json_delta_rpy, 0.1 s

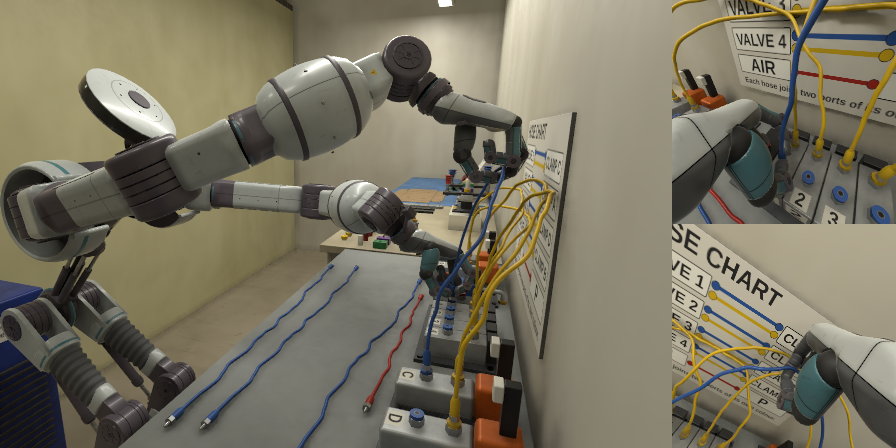R 1067 -134 348, 25 0 -97, 97 0 25, 0, tips 23 50 134, 28 64 136, 9 56 78. L 1006 18 72, 35 -34 -87, -71 -70 -1, 0, tips 23 -42 133, 37 -65 134, 9 -56 79. Base. Camera 1027 -892 433, -30 93 -22, 95 32 1

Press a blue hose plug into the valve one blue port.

{}
